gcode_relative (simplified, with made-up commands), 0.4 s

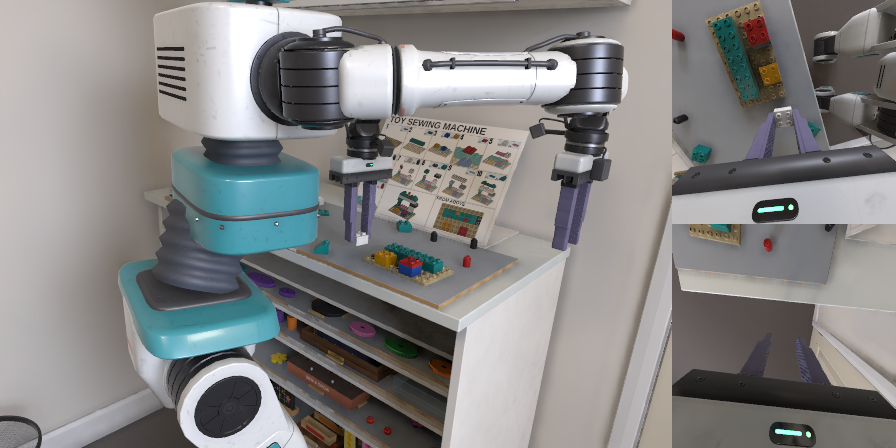R 586 -239 103, 0 0 -100, 97 24 0, 44. L 315 55 57, 0 -1 -100, -100 -10 0, 31. Base. Camera -243 -771 395, 50 81 -30, 86 -51 5

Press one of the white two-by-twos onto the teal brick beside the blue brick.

T2 G91 G1 X28.3 Y-48.4 Z26.0 A0.5 B-0.1 C2.8 S0.0
